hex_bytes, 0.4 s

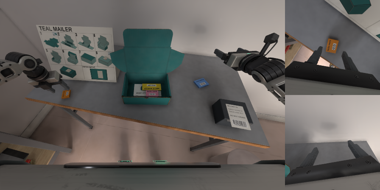R 408 295 450, 0 27 96, 100 -4 1, 97. L -453 457 345, -4 99 14, 97 0 24, 64. Base. Head 0 56. Camera 520, 0 83 56, 100 0 0

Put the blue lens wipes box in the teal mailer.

51C8037227D34C78811F2800800800800800800540800800800800800
